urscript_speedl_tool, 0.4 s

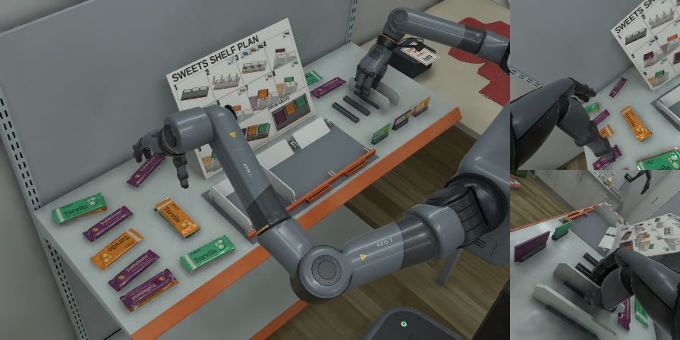R 389 1150 1433, -4 100 -4, -72 -6 -69, 21, tips 17 28 123, 25 65 125, 6 65 125, -13 40 67. L -157 939 889, -1 100 0, 66 1 -75, 96, tips 17 13 122, 29 -106 123, 6 -107 125, -18 -107 121. Base. Camera 1194, 2 73 69, 100 -3 0

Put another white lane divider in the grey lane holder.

speedl(in_tool([0.000, 0.000, 0.001, 0.00, 0.00, 0.00]), a=5) # right
rq_move(233) # right
set_thumb([0.000, 0.017, 0.000]) # right
set_index([-0.001, -0.017, 0.000]) # right
set_middle([0.000, -0.022, -0.002]) # right
set_ring([0.000, 0.000, 0.000]) # right
speedl(in_tool([0.000, 0.000, 0.000, 0.00, 0.00, 0.00]), a=5) # left
rq_move(0) # left
set_thumb([0.000, 0.000, 0.000]) # left
set_index([0.000, 0.000, 0.000]) # left
set_middle([0.000, 0.000, 0.000]) # left
set_ring([0.000, 0.000, 0.000]) # left
set_base([0.000, 0.000, 0.000])
